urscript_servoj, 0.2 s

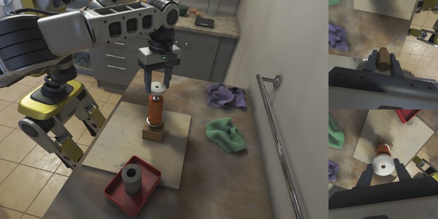R joints 122 22 -104 83 -60 93 101, 457 -80 235, 0 0 -100, -67 -74 0, 54. L joints 149 35 -124 99 -44 91 140, 386 171 298, 0 0 -100, -100 -2 0, 31. Torso joints 380. Base. Camera 594 -552 572, -17 73 -66, 95 29 8
servoj([2.1352, 0.3808, -1.8181, 1.4524, -1.0491, 1.6182, 1.7570]) # right
rq_move(131) # right
servoj([2.6080, 0.6126, -2.1577, 1.7208, -0.7728, 1.5954, 2.4515]) # left
rq_move(183) # left
set_torso([0.380])
set_base([0.000, 0.000, 0.0000])

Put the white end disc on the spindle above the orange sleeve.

servoj([2.1287, 0.3854, -1.8215, 1.4642, -1.0552, 1.6084, 1.7614]) # right
rq_move(154) # right
rq_move(204) # left
